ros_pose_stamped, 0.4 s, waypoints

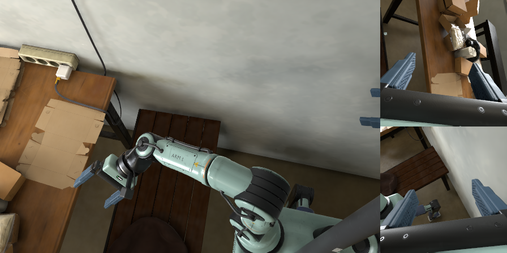R 274 -87 264, 19 76 -63, 95 -29 -6, 94. L -113 618 217, -57 65 -50, 29 73 62, 94. Camera -197 318 1103, 34 9 -93, 21 -98 -2
right_pose: {position: {x: 0.2739, y: -0.0869, z: 0.2645}, orientation: {x: -0.733, y: -0.525, z: -0.330, w: 0.279}}
right_gripper: {position: 0.0940}
left_pose: {position: {x: -0.1128, y: 0.6183, z: 0.2173}, orientation: {x: -0.026, y: -0.866, z: -0.368, w: 0.337}}
left_gripper: {position: 0.0940}

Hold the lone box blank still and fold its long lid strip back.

right_pose: {position: {x: 0.2740, y: -0.0868, z: 0.2644}, orientation: {x: -0.733, y: -0.525, z: -0.330, w: 0.279}}
left_pose: {position: {x: 0.0145, y: 0.6560, z: 0.2252}, orientation: {x: -0.489, y: -0.670, z: -0.363, w: 0.424}}
